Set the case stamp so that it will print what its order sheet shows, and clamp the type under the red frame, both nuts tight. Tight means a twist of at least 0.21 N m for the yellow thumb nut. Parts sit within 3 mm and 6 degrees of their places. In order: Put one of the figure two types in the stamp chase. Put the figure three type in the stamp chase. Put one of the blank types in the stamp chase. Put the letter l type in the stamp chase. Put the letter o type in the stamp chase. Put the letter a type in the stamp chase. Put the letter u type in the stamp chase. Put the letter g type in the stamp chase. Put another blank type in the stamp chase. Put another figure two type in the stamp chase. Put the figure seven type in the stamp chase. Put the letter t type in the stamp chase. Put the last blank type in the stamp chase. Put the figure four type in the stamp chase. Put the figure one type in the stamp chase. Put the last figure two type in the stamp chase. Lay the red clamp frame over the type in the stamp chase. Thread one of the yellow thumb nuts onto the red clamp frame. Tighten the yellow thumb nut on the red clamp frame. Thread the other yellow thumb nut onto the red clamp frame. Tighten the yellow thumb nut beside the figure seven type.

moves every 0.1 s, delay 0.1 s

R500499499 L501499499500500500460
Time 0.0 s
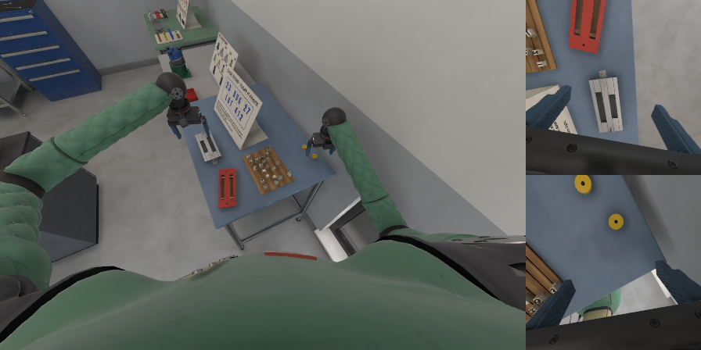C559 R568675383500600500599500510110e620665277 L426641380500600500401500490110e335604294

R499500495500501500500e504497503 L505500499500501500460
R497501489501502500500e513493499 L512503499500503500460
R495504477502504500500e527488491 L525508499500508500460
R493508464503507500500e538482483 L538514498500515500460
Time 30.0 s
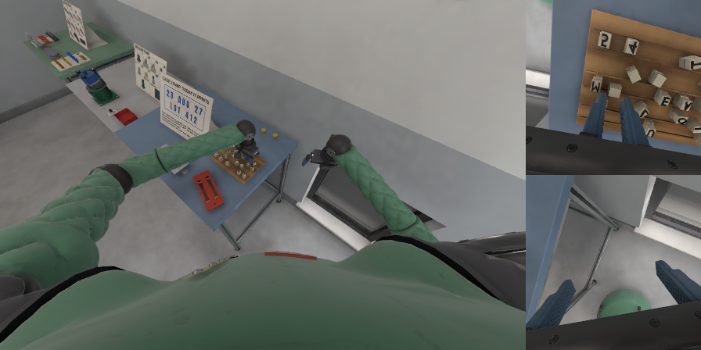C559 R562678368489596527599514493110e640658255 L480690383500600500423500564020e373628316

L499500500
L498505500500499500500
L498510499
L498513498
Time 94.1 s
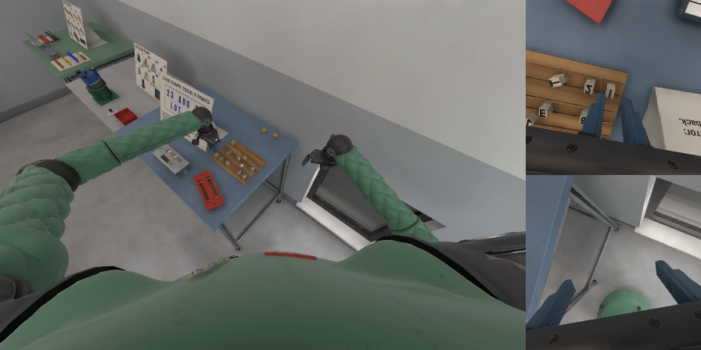C559 R562678368489596527599513493110e641658255 L437685398500600500418500557022e350611308

L564499492500454499500e544529518
L560501492500457499500e544530515
L550503493500464500500
L538506494500475500500
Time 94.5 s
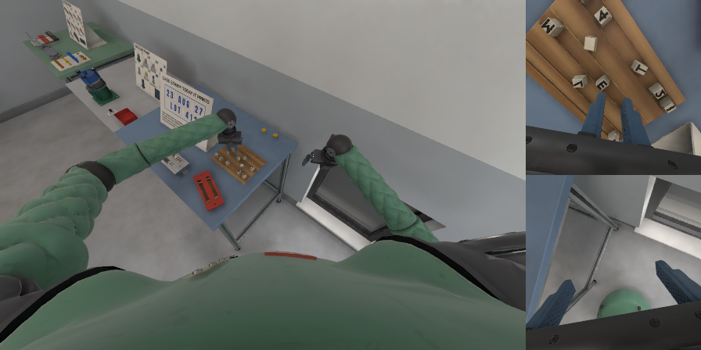C559 R562678368489596527599514493110e640658255 L462686396500600500400500497022e365622314

L525508496501487500500
L511507497
L503503498
L500500499
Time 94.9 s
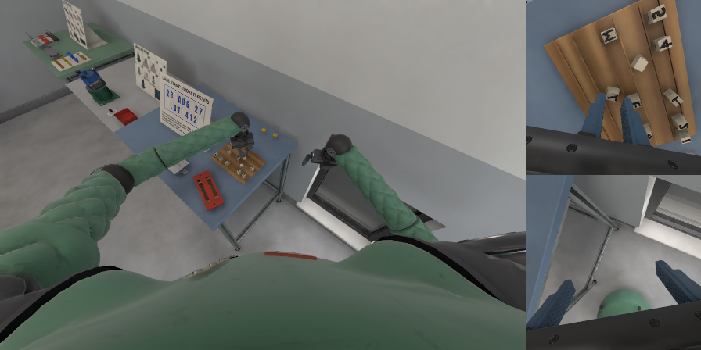C559 R562678368489596527599514493110e640658255 L474689394499600500403499474022e374629316

hold
hold
hold
hold
L498499498
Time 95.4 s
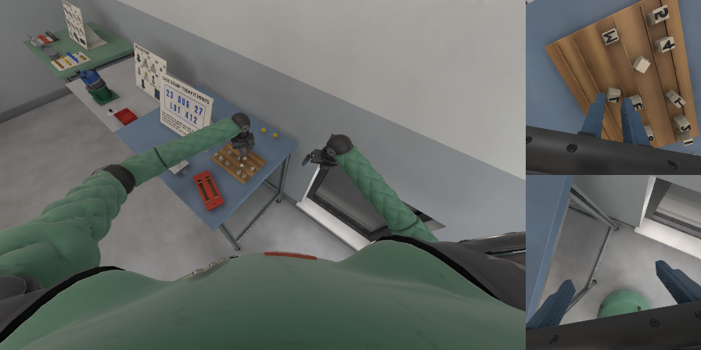C559 R562678368489596527599514493110e640658255 L474689394500600500403500474022e374629316

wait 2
L499498499
hold
L499499499
L499505499
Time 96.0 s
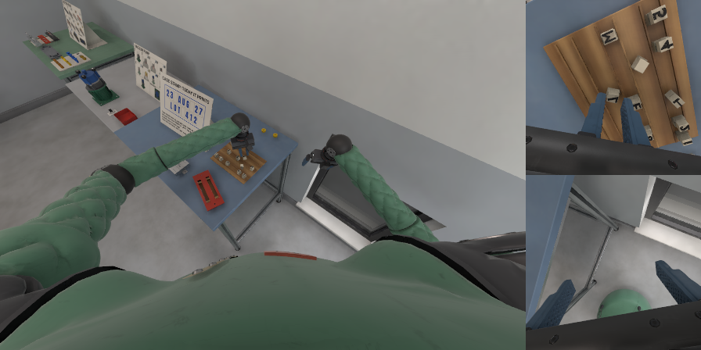C559 R562678368489596527599514493110e640658255 L474689394500600500403500474022e374629316

L498511499
L499514499
L499512499
L499508499
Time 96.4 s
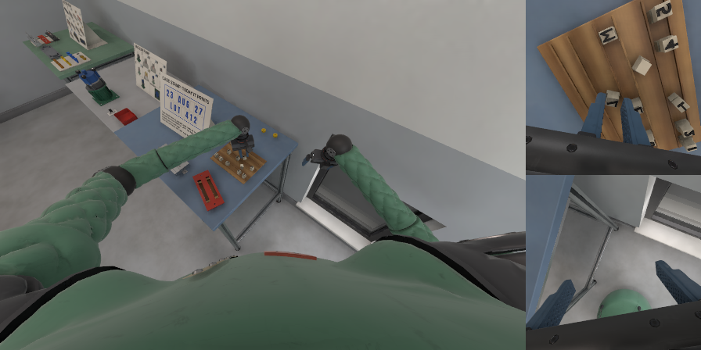C559 R562678368489596527599514493110e640658255 L473693394500600500403500474022e375630315

L499504499500499500488
L499501499
hold
hold
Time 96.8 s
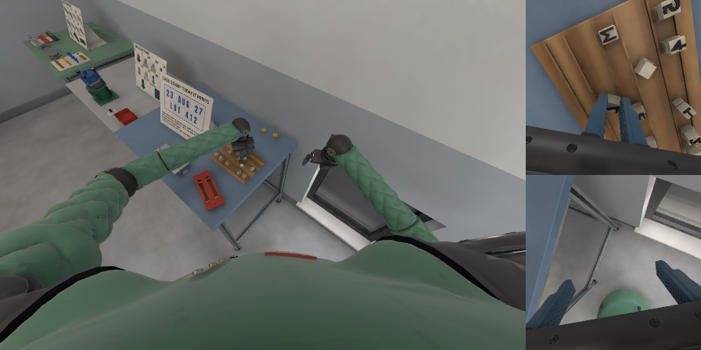C559 R562678368489596527599514493110e640658255 L474696394500600500404500474015e375631315

L499497499
L499490499500500500494
L498481499
L492472500500502500500e493487506
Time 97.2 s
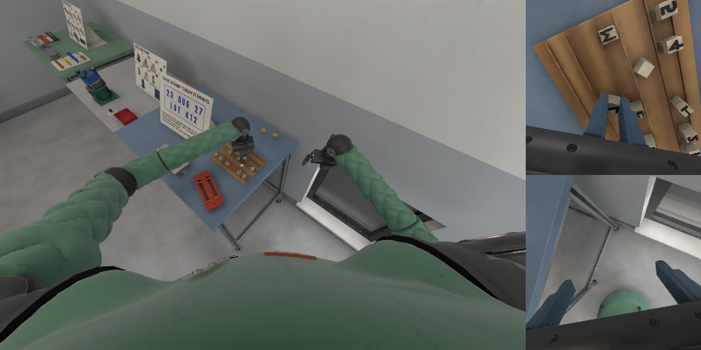C559 R562678368489596527599514493110e640658255 L473694394500600500404500474015e375631315

L483469501500505500500e486482505
L466474504500517499500
L450484505500530500500
L437492506499541500500
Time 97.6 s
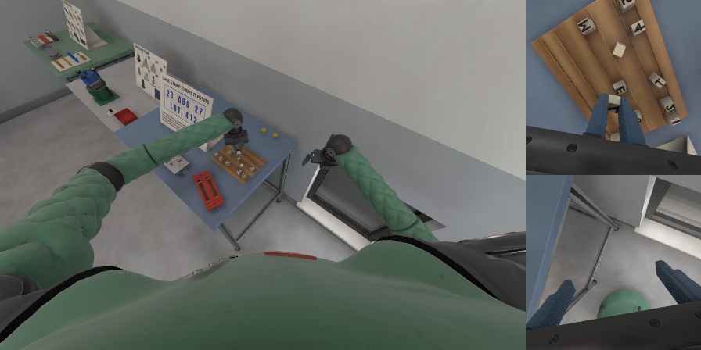C559 R562678368489596527599514493110e640658255 L464684395500600501400500490015e368624315

L433496507499546500500
L431498508500547500500e463469487
L431498508500547500500
L433498508500546500500
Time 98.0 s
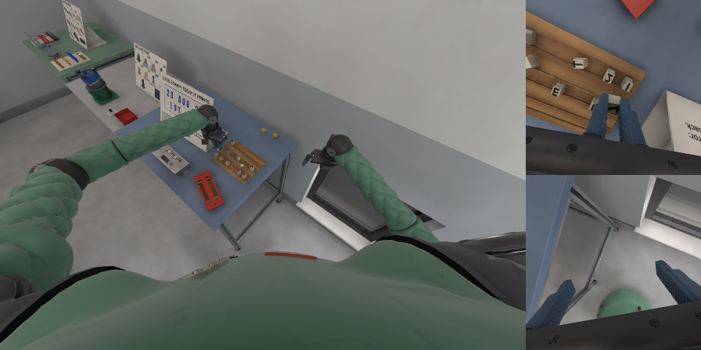C559 R562678368489596527599514493110e641658255 L437683399500600500414500551015e351612309

L432499507500547500500
L434498507500547500500
L434498508500546501500e480478488
L436499507500545501500e483478491
